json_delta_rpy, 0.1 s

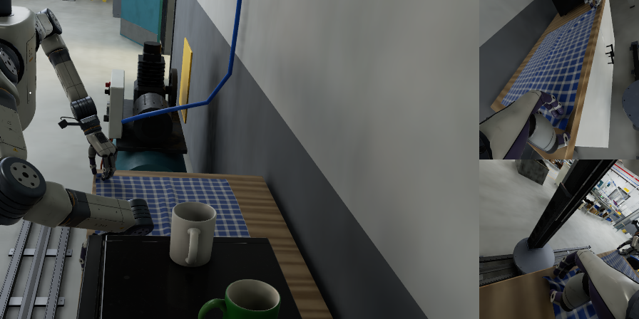R 315 -293 18, 0 0 -100, -68 73 0, 28, tips 15 25 124, 23 68 126, 6 68 125, -10 40 66, -21 39 60. L 303 307 17, 0 1 -100, -70 71 1, 36, tips 15 -21 124, 24 -72 125, 6 -72 125, -10 -41 66, -21 -39 60. Base. Camera 337 -1546 860, 21 90 -38, 98 -18 12

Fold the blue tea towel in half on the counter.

{"right": {"position": {"x": -0.1, "y": 0.0, "z": -2.1}}, "left": {"position": {"x": -0.1, "y": 0.0, "z": -1.0}, "grip": 0.38}}
